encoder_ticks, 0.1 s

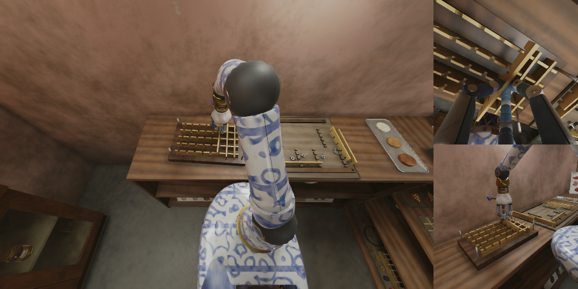R joints -31 30 -18 104 12 48 102, 497 131 111, 0 0 -100, -8 -100 0, 0, tips 0 -12 146, 4 4 145, -5 3 145. Torso joints 497. Base. Head 0 57. Camera 10 151 728, 54 0 -84, 0 -100 0
1698,2386,1844,3233,2180,2593,3208,0,0,-12,146,4,4,145,-5,3,145,497,0,0,2048,2049,2699

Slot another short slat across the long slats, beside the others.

1707,2397,1849,3217,2183,2615,3198,43,0,20,123,-30,-17,106,30,-18,107,497,0,0,2048,2050,2699
